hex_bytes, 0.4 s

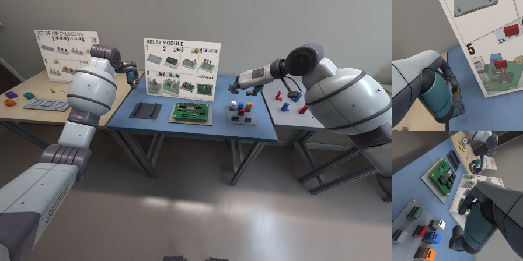R 216 364 531, 3 86 50, -99 -6 15, 17, tips 24 31 133, 26 84 135, 9 54 93. L -364 440 720, 0 100 5, 8 5 -100, 5, tips 25 -38 133, 27 -74 135, 9 -54 84. Base. Camera 493, 0 77 64, 100 0 0

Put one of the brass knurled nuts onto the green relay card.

800800800800800800DA3800800800800800800800800800A6DB507658027F36F6FFF8008008008008008008007F27DD800800800
